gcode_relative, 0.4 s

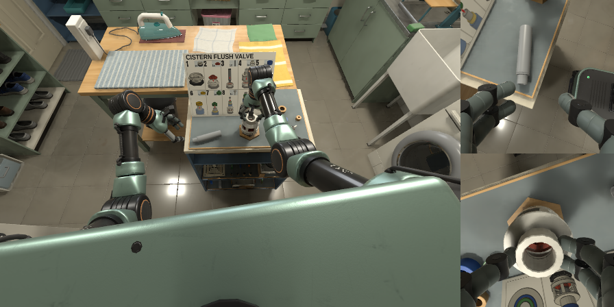R 600 -183 987, 0 0 -100, 37 93 0, 40, tips 0 -28 144, 12 29 146, -12 29 146. L 538 137 1035, 8 -46 -88, -99 -17 0, 46, tips 0 32 146, 12 -32 147, -12 -31 147. Base. Camera 116 -9 1659, 43 -7 -90, -15 -99 0

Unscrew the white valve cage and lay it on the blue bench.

T1 G91 G1 X1.5 Y0.0 Z1.4 A-0.3 B-0.5 C46.5 S24.7
T2 G91 G1 X0.0 Y0.0 Z0.0 A0.0 B0.0 C0.0 S45.9
